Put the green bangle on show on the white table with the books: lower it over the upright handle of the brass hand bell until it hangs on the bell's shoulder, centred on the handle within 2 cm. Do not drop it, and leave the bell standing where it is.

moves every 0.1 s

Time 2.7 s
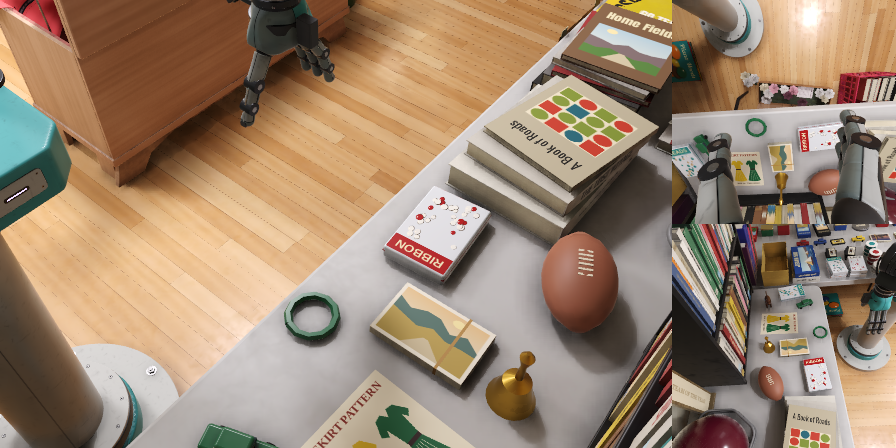C549 R479624410500600500563500577106t500436622i519562623m500562623r481562623

hold
Ri500502499r500502499
Ri500509496r500509496
Ri500512494r500512494
Ri500519488r500519488
Ri500515490r500515490
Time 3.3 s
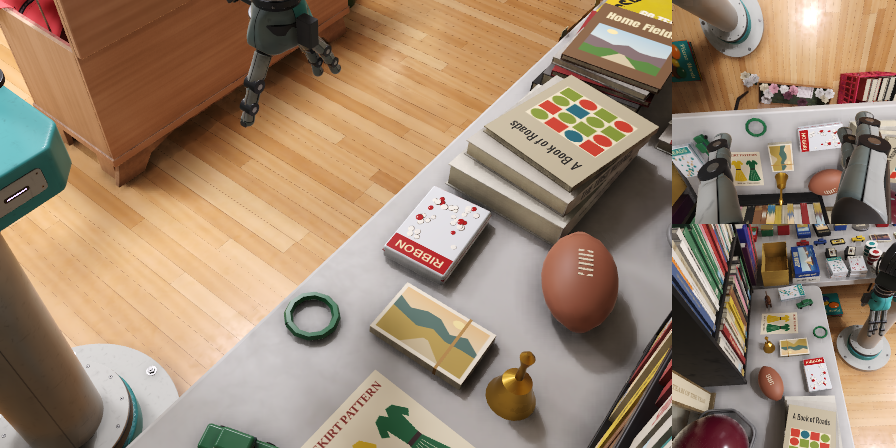C549 R479624410500600500563500577106t500436622i519578615m500562623r481578615

Ri500511492r500511492
Ri500506495r500506495
hold
hold
R500501498500504500500t500504500m500496500
R501503494500511500500t500505500m500495500
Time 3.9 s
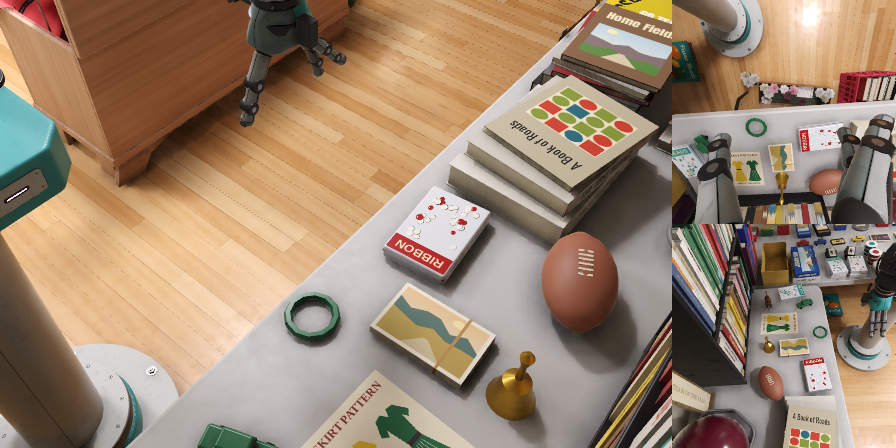C549 R479624410500600500564500577106t500436622i519585610m500562623r481585610

R503505489500521500500
R504507484501529500500t500504500m500496500
R504509480502535500500t500501500m500499500
R504511479502538501500t500510503i500499500m500483503r500499500
R504512479502539501500t500500499i500501499m500499500r500501499
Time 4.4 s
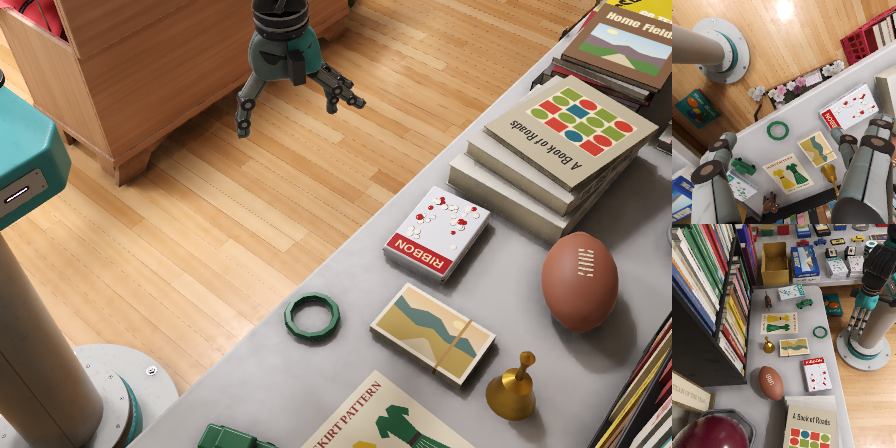C549 R480628402500600502592500538099t500442622i519585610m500555624r481585610

R505512479503539500500t500503501m500495501
R504513479504539500500t500515501i500501499m500478500r500501499
R504514479505539500500t500499499i500503497m500505498r500503497
R504514480505540498500
R504515481505539497500
